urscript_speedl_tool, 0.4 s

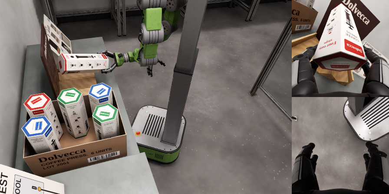R 145 1191 1493, 40 92 -2, -73 31 -61, 126, tips 18 -74 147, 18 74 147, -18 74 147, -18 -74 147. L -252 911 1190, -95 6 -31, -29 -56 77, 99, tips 18 58 148, 18 -58 147, -18 -58 147, -18 57 148. Base. Camera 1821, 3 72 70, 100 -5 0

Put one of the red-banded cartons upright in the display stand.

speedl(in_tool([0.000, 0.000, 0.000, 0.00, 0.00, 0.00]), a=5) # right
rq_move(0) # right
set_thumb([0.000, 0.000, 0.000]) # right
set_index([0.000, 0.000, 0.000]) # right
set_middle([0.000, 0.000, 0.000]) # right
set_ring([0.000, 0.000, 0.000]) # right
speedl(in_tool([-0.161, 0.055, 0.000, 0.14, -0.57, 0.84]), a=5) # left
rq_move(84) # left
set_thumb([0.000, 0.000, 0.000]) # left
set_index([0.000, 0.000, 0.000]) # left
set_middle([0.000, 0.000, 0.000]) # left
set_ring([0.000, 0.000, 0.000]) # left
set_base([0.000, 0.000, 0.000])
